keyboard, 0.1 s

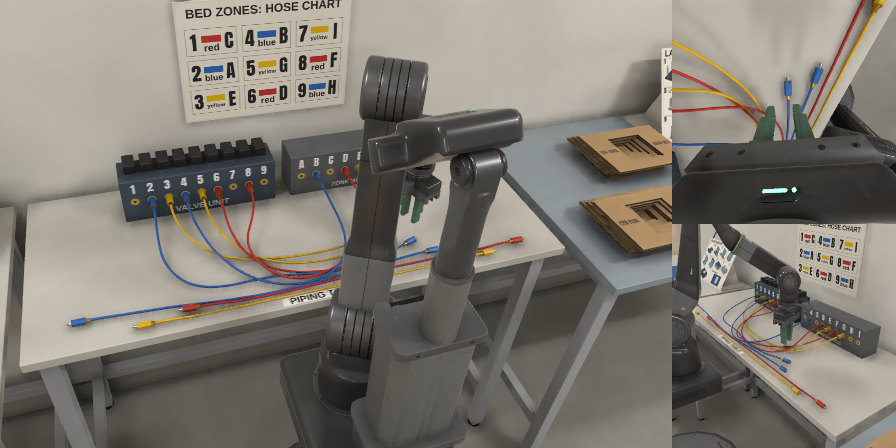R 228 911 1122, -1 100 0, 64 1 -77, 25. Base. Camera 1006, 4 65 76, 100 -6 0

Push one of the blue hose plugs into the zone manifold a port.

> d2 f9
